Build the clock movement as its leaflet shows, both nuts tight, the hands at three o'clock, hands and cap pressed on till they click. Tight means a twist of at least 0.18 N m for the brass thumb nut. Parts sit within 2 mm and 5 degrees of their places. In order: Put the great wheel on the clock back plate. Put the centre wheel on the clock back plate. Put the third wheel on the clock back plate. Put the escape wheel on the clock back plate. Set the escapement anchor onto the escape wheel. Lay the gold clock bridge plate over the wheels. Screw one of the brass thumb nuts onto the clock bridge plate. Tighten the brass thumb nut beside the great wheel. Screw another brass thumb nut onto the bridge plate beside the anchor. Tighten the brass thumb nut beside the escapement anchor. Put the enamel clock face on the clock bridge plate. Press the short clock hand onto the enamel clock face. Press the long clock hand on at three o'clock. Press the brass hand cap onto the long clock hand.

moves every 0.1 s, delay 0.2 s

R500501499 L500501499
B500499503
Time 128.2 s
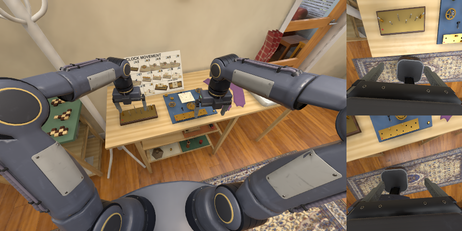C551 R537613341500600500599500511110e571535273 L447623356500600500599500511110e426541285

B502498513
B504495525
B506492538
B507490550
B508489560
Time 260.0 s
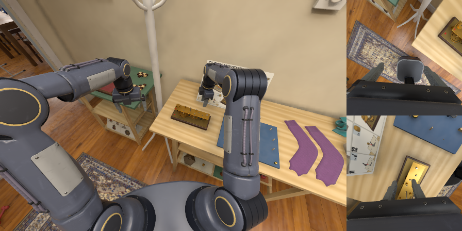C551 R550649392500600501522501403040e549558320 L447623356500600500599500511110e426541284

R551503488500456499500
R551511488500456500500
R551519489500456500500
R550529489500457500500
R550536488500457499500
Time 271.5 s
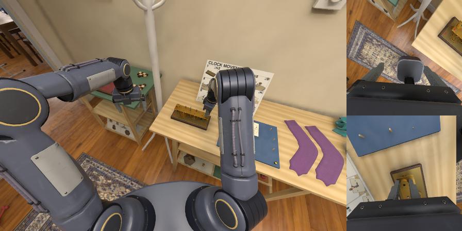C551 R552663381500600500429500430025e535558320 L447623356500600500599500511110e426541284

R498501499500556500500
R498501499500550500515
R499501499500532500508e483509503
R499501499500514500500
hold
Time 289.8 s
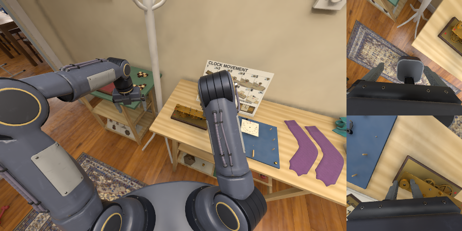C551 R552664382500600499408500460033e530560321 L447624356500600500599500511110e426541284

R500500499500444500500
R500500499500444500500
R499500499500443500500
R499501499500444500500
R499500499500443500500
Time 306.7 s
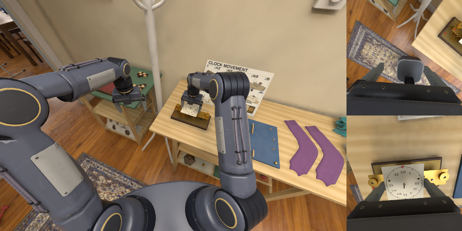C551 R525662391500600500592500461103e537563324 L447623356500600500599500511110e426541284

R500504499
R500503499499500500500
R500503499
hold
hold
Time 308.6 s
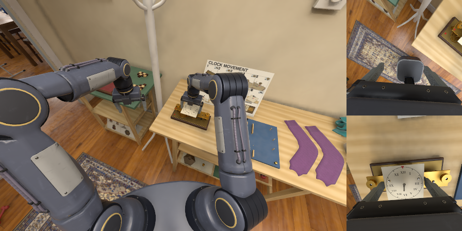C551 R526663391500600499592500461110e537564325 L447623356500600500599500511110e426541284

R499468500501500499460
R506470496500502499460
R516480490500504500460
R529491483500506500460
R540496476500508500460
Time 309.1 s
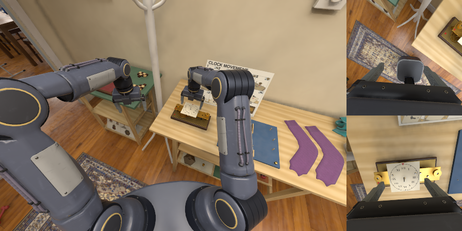C551 R527651390500600500592500460100e540557320 L447623356500600500599500511110e426541284

R546499472500509500460
R549499471500510500464
R549500471500511500500
R549500472500511500500
R548503472500510500500
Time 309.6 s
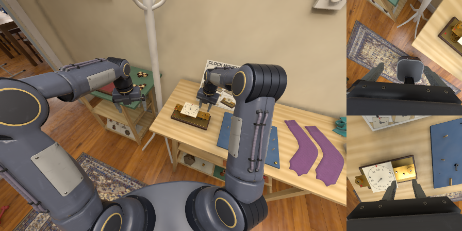C551 R547649379500600500585500448036e549550312 L447623356500600500599500511110e426541284

R549507471500510499500
R546513472499509499500
R546519472499509500500
R545525474500510500500
R542529477500509500500
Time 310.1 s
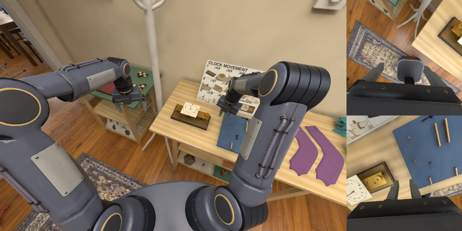C551 R575653364500600500573500432028e562545304 L447623356500600500599500511110e426541284

R537532479500508499500
R534534480500507499500
R525528485500505500500
R515520490500503500500
R506511495
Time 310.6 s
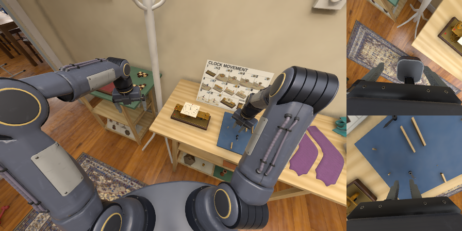C551 R595668353500600500562500422028e571552308 L447623356500600500599500511110e426541284

hold
R499502499
hold
hold
hold
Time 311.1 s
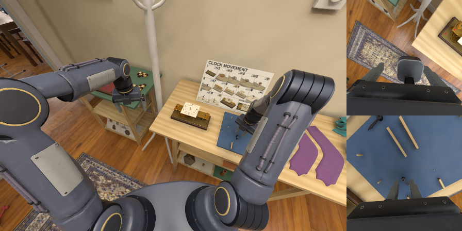C551 R598673351500600500561500421028e573553309 L447623356500600500599500511110e425541284

R498504499501498500500
R497509499501496500500
R498515499500496500500
R499517500
R499514500
R499508499
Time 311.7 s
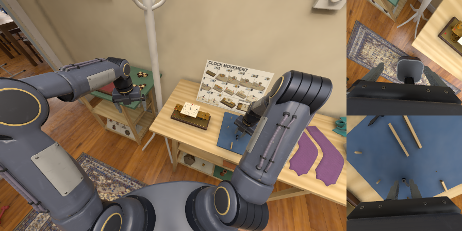C551 R597677351500600500564500424028e574556312 L447623356500600500599500511110e426541284

hold
hold
hold
R499500499500500500472
hold
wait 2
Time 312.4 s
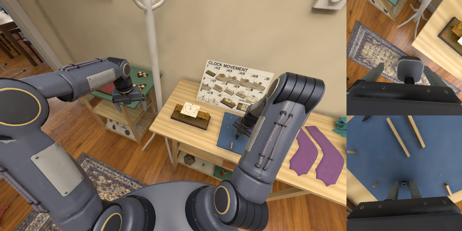C551 R597680351500600500564500424028e574557313 L447623356500600500599500511110e425541284

hold
hold
hold
hold
R499493499
R499483499
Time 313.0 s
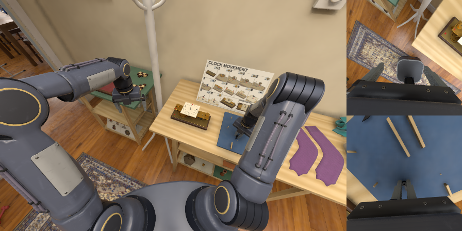C551 R597680351500600500564500424012e574557313 L447623356500600500599500511110e425541284

R497468501500498499500
R492456504500494500500
R480451510500485500500
R468454516500477500500
R456462522499469500500
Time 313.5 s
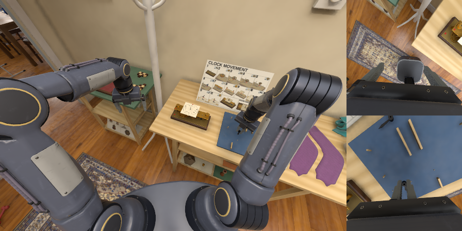C551 R593662354500600500572500431012e570548304 L447623356500600500599500511110e425541284

R449472526499464500500
R444483530500461500500
R441492532500459500500
R440497532500457500500
R443499530500458500500
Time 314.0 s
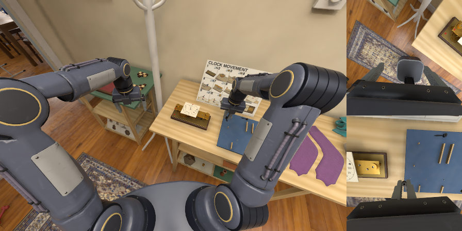C551 R570649367500600500598500481012e565545302 L447623356500600500599500511110e426541284

R442499531501457501500
R442499532501458501500
R445501529500460500500
R449503526500464500500
R461507519501473500500
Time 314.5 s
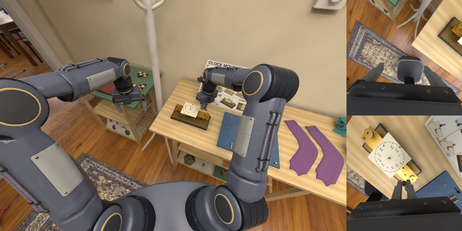C551 R538648385500600499579500561012e554555317 L447623356500600500599500511110e426541284

R474510512501483500500
R488510505501492500500
R496508501
hold
R500502498
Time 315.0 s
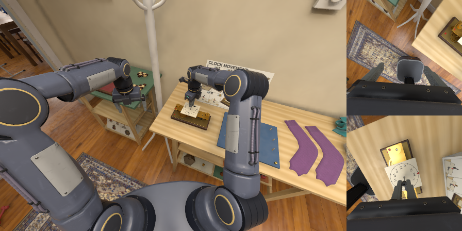C551 R526652391501600500558500581012e548561323 L447623356500600500599500511110e426541284

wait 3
R500501499
R500502499
R500503499
R500504499
R500505499
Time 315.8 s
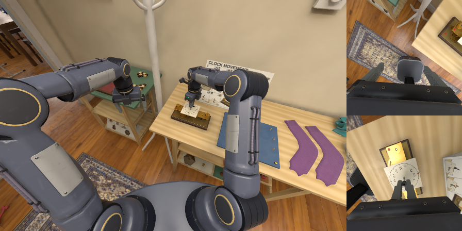C551 R526653391500600500559500581012e548561323 L447623356500600500599500511110e426541284

R499505499
R499505499
R499507498
R499509498
R499501499
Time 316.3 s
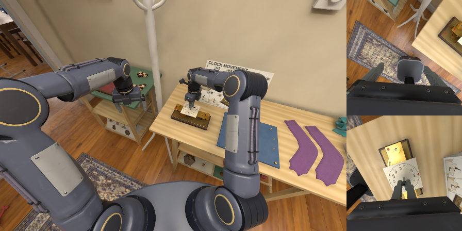C551 R526655391500600501559499581012e548562324 L447623356500600500599500511110e426541284

R500495499
hold
R500500498
hold
hold
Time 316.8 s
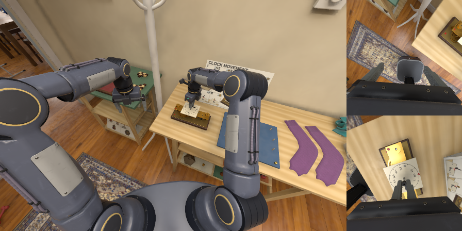C551 R526655391500600500559500581011e548562324 L447623356500600500599500511110e426541284

R499501499500501500500
R499501498500505500500
R500502498500507500500
R500504498
R500507498
R500508498
R500507499
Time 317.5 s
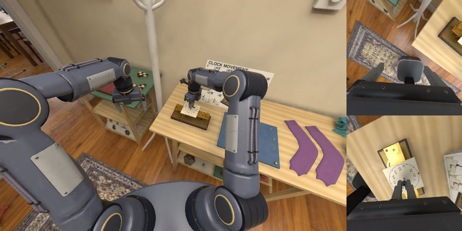C551 R526655391500600500564500577011e548562324 L447623356500600500599500511110e426541284

R500505498
R500504498
R500504498
R500505498
hold
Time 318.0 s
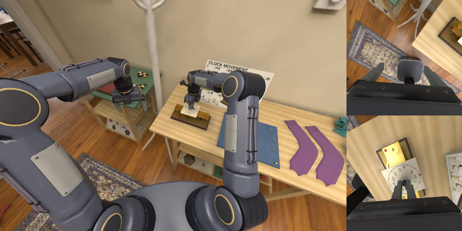C551 R526658391500600500564500577011e548563324 L447623356500600500599500511110e426541284

hold
R500502498
R500503498499500500500
R500504498
R500505498
R500505498500499500500
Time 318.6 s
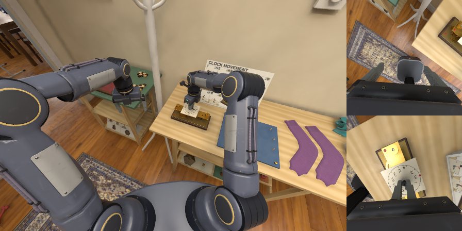C551 R526659391500600500564500577011e548564325 L447623356500600500599500511110e426541284

R500504498
R500504498
hold
hold
R500500499
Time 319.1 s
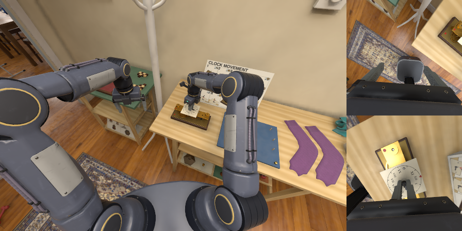C551 R526661391500600500563500577011e548564326 L447623356500600500599500511110e426541284

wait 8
R500500499500500500515
R500500499500500500511
hold
hold
hold
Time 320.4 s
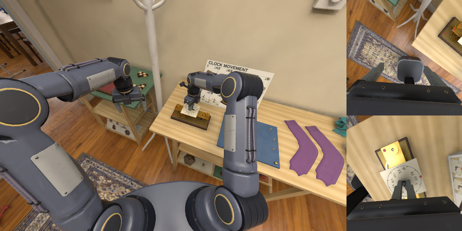C551 R526661391500600499563501577011e548565326 L447623356500600500599500511110e426541284

hold
R498498498
R499493498
R500484498
R501475499
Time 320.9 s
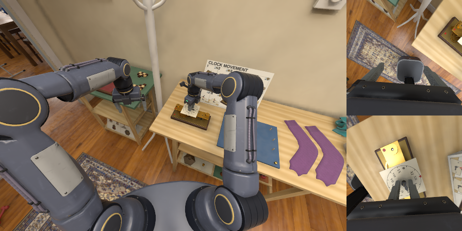C551 R526660391500600500563501577022e548564326 L447623356500600500599500511110e426541284

R506473499500499500506
R518482498500498500500
R533492496500497500500
R548499495500496500500
R554500495500495500500
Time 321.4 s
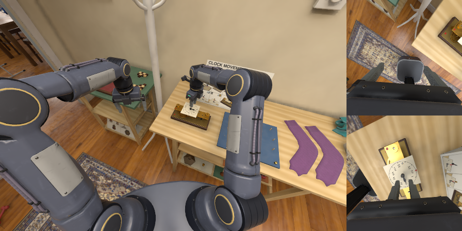C551 R529650391500600500562500578028e551560322 L447623356500600500599500511110e426541284

R557500495500494499500
R556499496500494499500
R557499496500494500500
R556500495500494500500
R556500494500494500500
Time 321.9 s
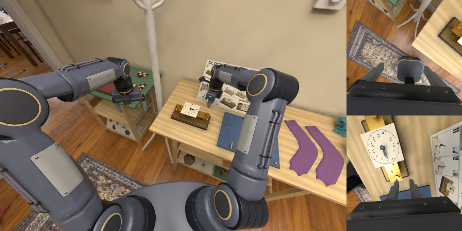C551 R560649389500600500554500584028e567558317 L447623356500600500599500511110e426541284

R556501494500494500500
R554504495500495499500
R554509496500495499500
R553517496500495499500
R550524496501495500500
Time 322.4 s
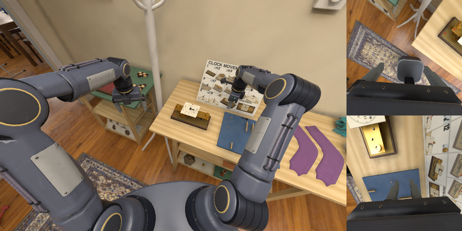C551 R589650387500600499545501590028e579563315 L447623356500600500599500511110e426541284

R547530497501495500500
R545533497500495500500
R541535496500496499500
R535532495501497499500
R523524497501498500500
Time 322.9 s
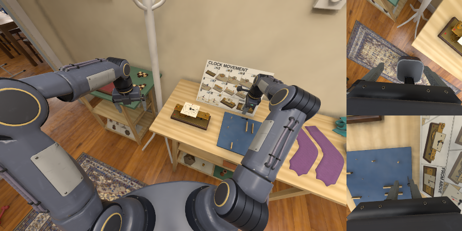C551 R613662386499600499537501593028e588574318 L447623356500600500599500511110e425541284

R511515499
R503508499500499499500
R501503499
hold
hold
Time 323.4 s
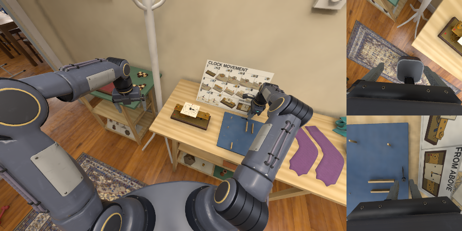C551 R624674385500600500533500594028e593584319 L447623356500600500599500511110e425541284

hold
hold
hold
R498499499
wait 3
R498503498
R496508498500501500500
